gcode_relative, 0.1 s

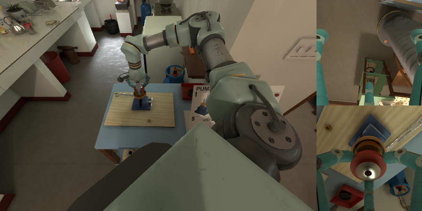R 530 -301 161, 0 0 -100, 84 -54 0, 53, tips 0 -36 138, 29 16 135, -30 17 136. L 421 231 428, 0 0 -100, 0 -100 0, 142, tips 0 82 147, 71 -41 147, -71 -41 147. Base. Head -41 53. Camera 83 -49 666, 45 -40 -80, -66 -75 0

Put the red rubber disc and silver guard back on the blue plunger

T1 G91 G1 X0.1 Y0.0 Z-2.7 A0.0 B0.0 C0.0 S37.5
